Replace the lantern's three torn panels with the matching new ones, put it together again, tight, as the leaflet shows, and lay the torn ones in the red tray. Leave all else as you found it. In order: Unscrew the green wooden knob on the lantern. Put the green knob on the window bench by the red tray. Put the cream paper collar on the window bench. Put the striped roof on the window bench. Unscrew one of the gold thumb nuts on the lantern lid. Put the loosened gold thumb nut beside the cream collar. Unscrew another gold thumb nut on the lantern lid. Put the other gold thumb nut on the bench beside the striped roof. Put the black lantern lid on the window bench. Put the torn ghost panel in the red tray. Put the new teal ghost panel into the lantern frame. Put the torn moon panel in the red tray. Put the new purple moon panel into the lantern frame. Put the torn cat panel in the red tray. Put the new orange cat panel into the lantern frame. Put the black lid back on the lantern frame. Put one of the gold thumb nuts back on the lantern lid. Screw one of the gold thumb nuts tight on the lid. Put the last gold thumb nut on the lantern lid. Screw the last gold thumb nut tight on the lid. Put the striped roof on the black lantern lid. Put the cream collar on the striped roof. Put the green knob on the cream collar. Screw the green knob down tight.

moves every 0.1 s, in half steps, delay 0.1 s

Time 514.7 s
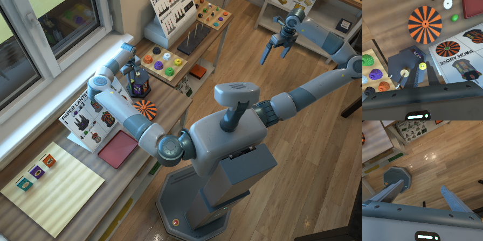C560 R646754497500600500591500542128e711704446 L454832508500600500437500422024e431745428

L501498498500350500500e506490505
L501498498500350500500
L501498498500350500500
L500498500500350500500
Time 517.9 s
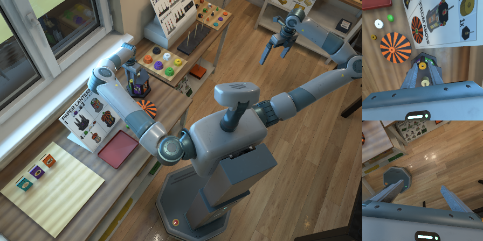C560 R646754497500600500591500542128e711704446 L454831508501600500416500555035e435733431

L497498497500566500500
L498500499500606500500
L500500497500632500500
L500500497500640500500
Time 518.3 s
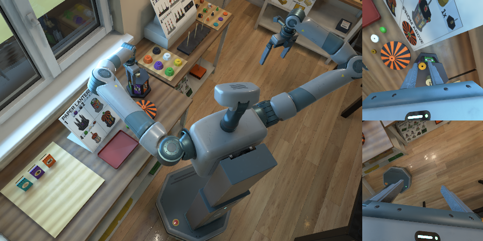C560 R646754497500600500591500542128e711704446 L454831508501600500442500581035e435734430

L500498497500644500500
L500498497500644500500
L498498496500644500500e499516502
L500500497501644498500
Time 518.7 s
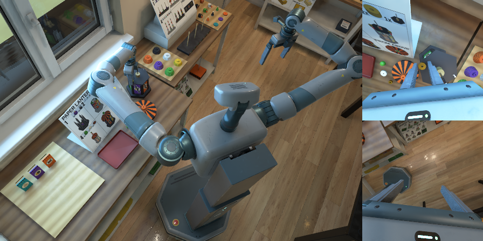C560 R646754497500600500591500542128e711704446 L454831508500600499518501598035e434737430

L500498497501644498500
L500498497501644498500
L500498497500644500500e502508501
L500498497500644500500
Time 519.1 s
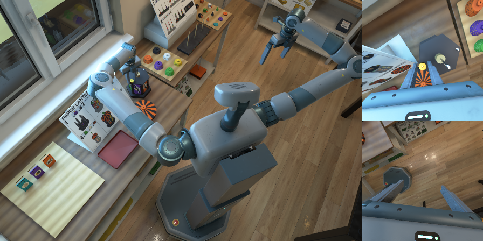C560 R646754497500600500591500542128e711704446 L454831508500600499583500556035e433739429

L500498497500644500500
L500498497500644500500
L500498497500644500500
L498498499501644498500
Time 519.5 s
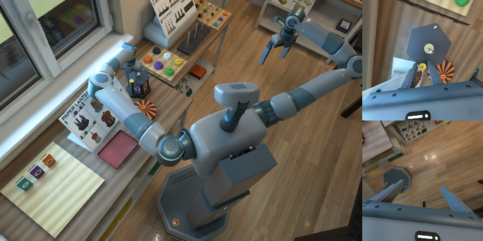C560 R646754497500600500591500542128e711704446 L454832508499600499598500479035e433741429

L498496499501644498500
L497498497500644500500
L500498497500644500500e502508501
L498498496500644500500
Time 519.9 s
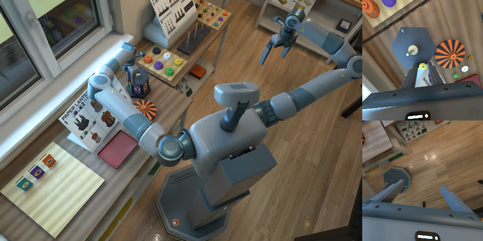C560 R646754497500600500591500542128e711704446 L454831508499600500553500415035e432743428

L500498497500644500500
L500498497500644500500
L500498497500644500500
L498498496500644500500
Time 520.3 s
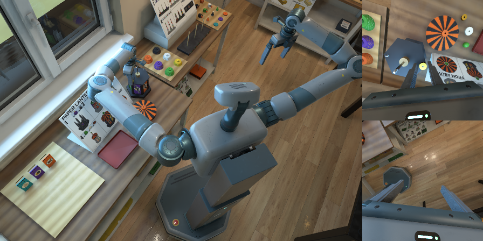C560 R646754497500600500591500542128e711704446 L454831508499600500475500403035e432744428

L500498497500644500500e503504503
L500498497500620500500
L500498497500578500500
hold
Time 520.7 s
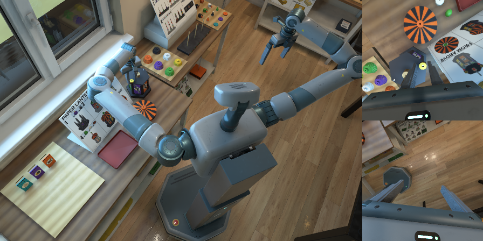C560 R646754497500600500591500542128e711704446 L454831508500600501416500445035e431745428

hold
hold
hold
L498498499500500500465
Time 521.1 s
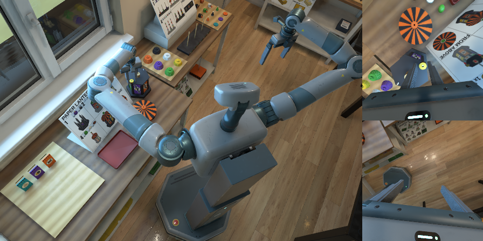C560 R646754497500600500591500542128e711704446 L454831508500600500411500454035e431745428

hold
hold
hold
L500498497500476500500
L500500497500434500500
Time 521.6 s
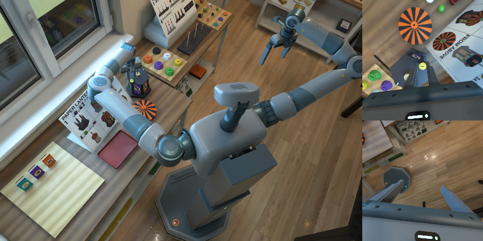C560 R646754497500600500591500542128e711704446 L454831508500600500411500454024e431745428

L500500497500394500500
L500498497500368500500
L501500498500360500500
L501500498500356500500e506492505
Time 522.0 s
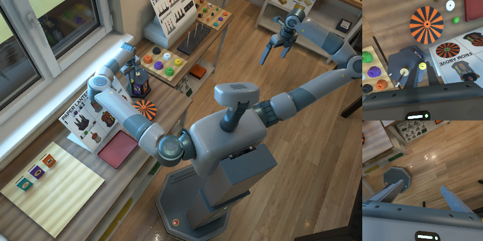C560 R646754497500600500591500542128e711704446 L454831508500600500441500419024e431745428

L501500498500356500500
L501500498500356500500
L500500497500356500500
L500500497500356500500
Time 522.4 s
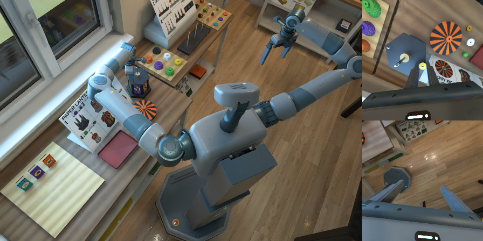C560 R646754497500600500591500542128e711705446 L454831508500600500517500401024e432743428

L500500497500356500500e505492504
L500500497500356500500
L500500497500356500500
L498500499500356500500
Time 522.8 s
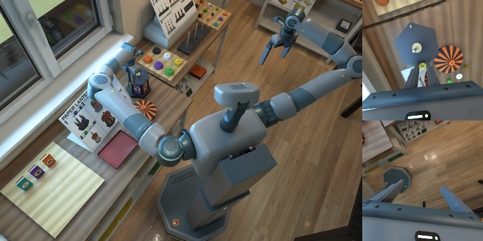C560 R646754497500600500591500542128e711704446 L454831508500600500583500444024e432742428

L498500499500356500500
L498500499500354500500e509488511
L498500499500354500500
L498500499500356500500
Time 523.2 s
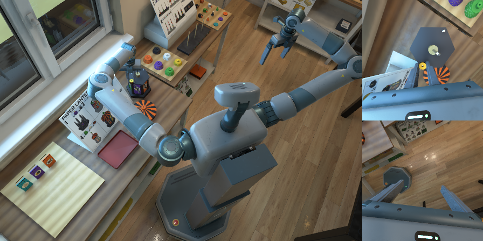C560 R646754497500600500591500542128e711704446 L454831508500600499598500521024e432740429

L498500499500356500500
L498500499500356500500
L498500499500356500500
L498500499500356500500
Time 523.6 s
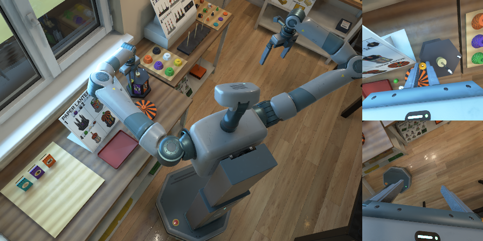C560 R646754497500600500591500542128e711704446 L454831508501600499553500585024e433738429

L498500499500356500500e509486508
L498500499500354500500
L497500497500354500500
L497502497500356500500
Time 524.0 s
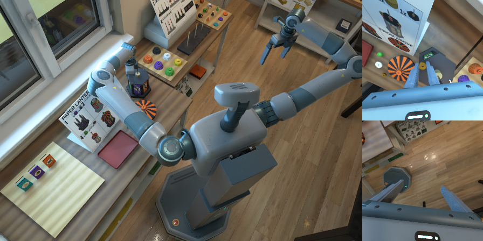C560 R646754497500600500591500542128e711704446 L454831508501600500476500597024e434736430

L498502499500380500500
L498502499500422500500
hold
hold
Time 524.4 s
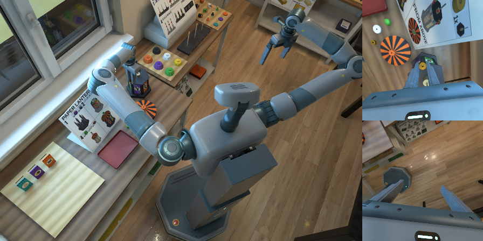C560 R646754497500600500591500542128e711704446 L454831508501600500420500559024e435734430

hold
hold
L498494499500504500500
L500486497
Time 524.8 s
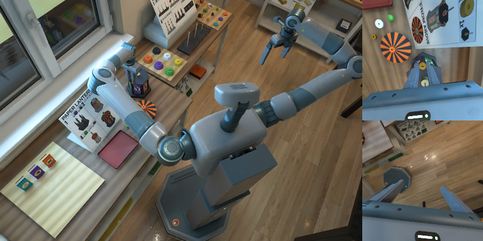C560 R646754497500600500591500542128e711704446 L454831508501600500416500554024e435734430

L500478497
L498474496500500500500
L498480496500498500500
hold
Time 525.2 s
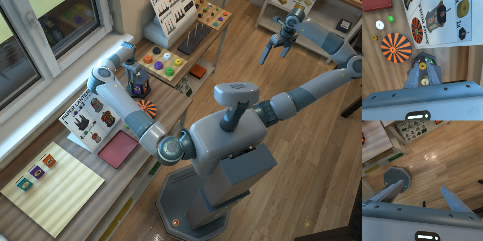C560 R646754497500600500591500542128e711704446 L454829508501600500417500555025e435732430

hold
hold
hold
hold
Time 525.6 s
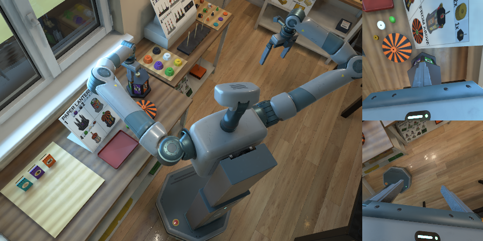C560 R646754497500600500591500542128e711704446 L454828508501600500416500555000e435732430

L500498497500500500540
hold
hold
hold
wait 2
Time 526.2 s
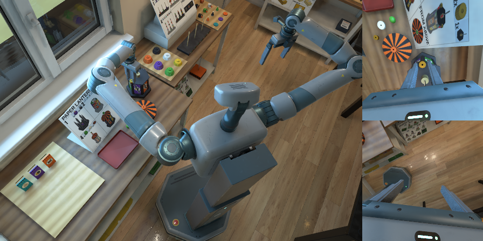C560 R646754497500600500591500542128e711704446 L454828508501600500416501555040e435732430

hold
hold
L500498497500540500500
L500498497500582500500
L500500497500614500500e500510500
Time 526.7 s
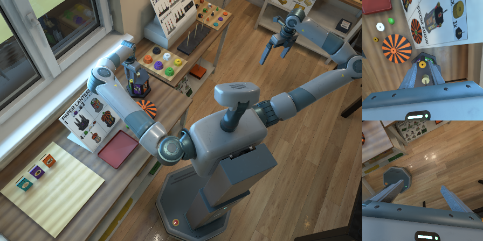C560 R646754497500600500591500542128e711704446 L454827508500600500422501563040e435732430

L500500497500626500500
L500498497501630498500
L500498497501632498500
L498498496501632498500
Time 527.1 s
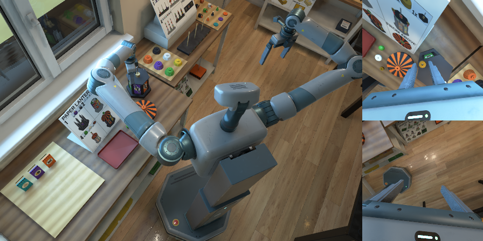C560 R646754497500600500591500542128e711704446 L454828508501600499480501598040e434733430

L498498496500630500500
L498498496502630501500
L500498497502630501500
L500498497500632500500
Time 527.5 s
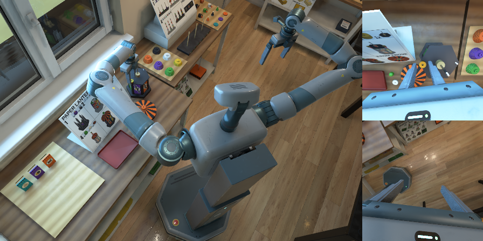C560 R646754497500600500591500542128e711704446 L454827508500600499550500586040e433736429

L500498497500632500500e500510500
L500498497500632500500
L500498497500632500500
L500498497500632500500
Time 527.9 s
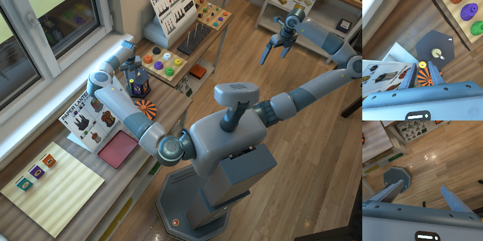C560 R646754497500600500591500542128e711704446 L454827508500600499595501530040e432738428

L500498497500624500500
L500506497500590500500
L498516496
L498520496500520500500
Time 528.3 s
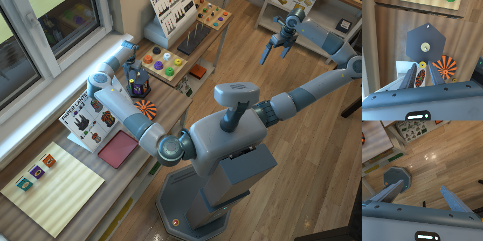C560 R646754497500600500591500542128e711704446 L454828508499600500595501469040e432740428

L498518496
L500510497
hold
L500500497501500498500
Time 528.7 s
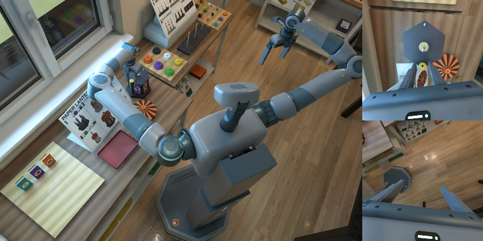C560 R646754497500600500591500542128e711704446 L454831508499600499593501464040e432742428

L500500497501500498460
hold
hold
hold
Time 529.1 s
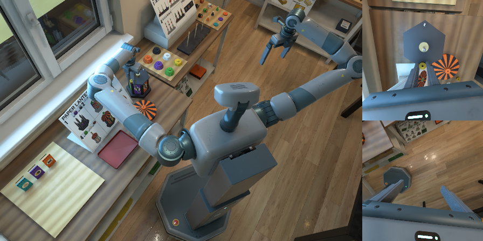C560 R646754497500600500591500542128e711704446 L454831508500600500593500464024e432742428

L500498497500494500500
L500498497500460500500
L500500497500420500500e508494509
L500498497500388500500
L500498497500372500500
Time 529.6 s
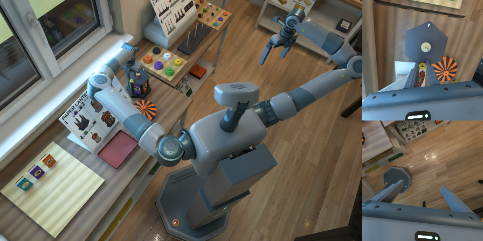C560 R646754497500600500591500542128e711705446 L454831508499600500598500480024e432741428

L500498497500368500500
L500498497500368500500
L500498497500368500500e508488506
L500498497500368500500
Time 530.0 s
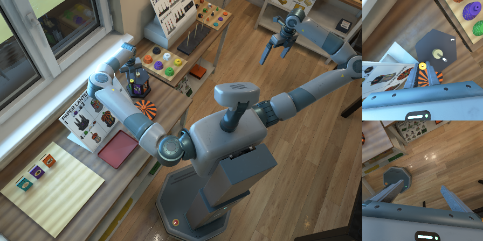C560 R646754497500600500591500542128e711705446 L454831508500600499588500548024e432740429

L500498497500366500500
L500498497500366500500
L497498497500366500500
L497498497500366500500
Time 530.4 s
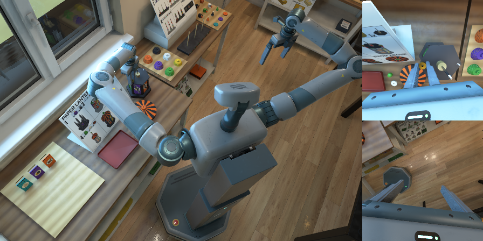C560 R646754497500600500591500542128e711704446 L454831508501600499533500594024e433738429

L497498497500366500500
L500498497500366500500e511484509
L500498497500366500500
L500498497500374500500
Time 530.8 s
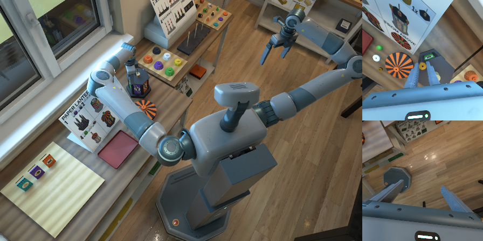C560 R646754497500600500591500542128e711704446 L454831508501600500462500592024e434736429

L500496497500406500500
hold
hold
hold
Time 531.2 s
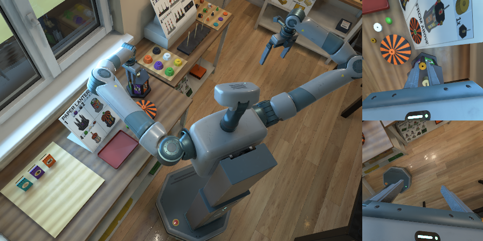C560 R646754497500600500591500542128e711704446 L454831508500600500418500558024e434734430

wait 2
L500490497500500500500
L500482497
L500476497
L500470497500498500500
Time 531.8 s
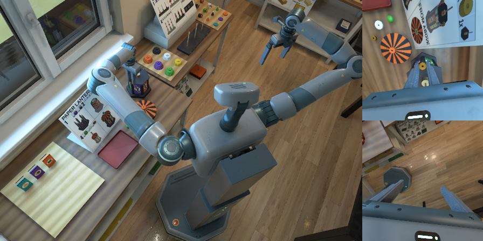C560 R646754498500600500591500542128e711705446 L454831508500600500417500556023e435733430

hold
hold
hold
hold
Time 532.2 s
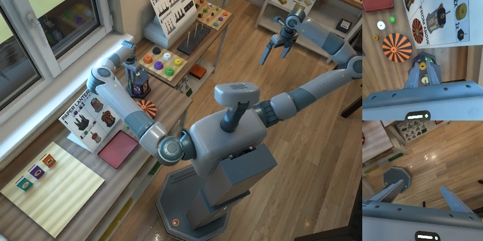C560 R646754497500600500591500542128e711705446 L454827508500600500417500555023e434731429

hold
hold
L509480489500510500500
L518466482500522500500
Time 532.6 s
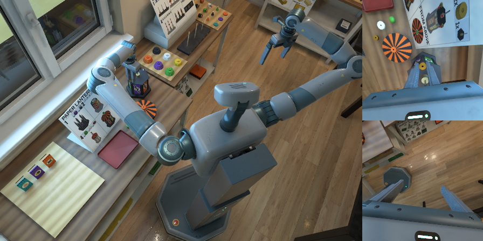C560 R646754497500600500591500542128e711704446 L454828508500600500417500555023e435732430

L535466472500536500500
L544478464500544500500
L553492459500548500500
L559502456498548499500
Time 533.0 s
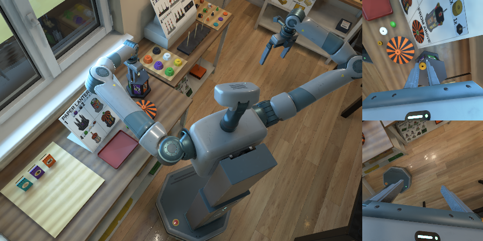C560 R646754497500600500591500542128e711704446 L458823505500600500426500568023e433728428

L571512450498548499500
L582522444498548499500
L591540436501548498500
L597558430501546498500
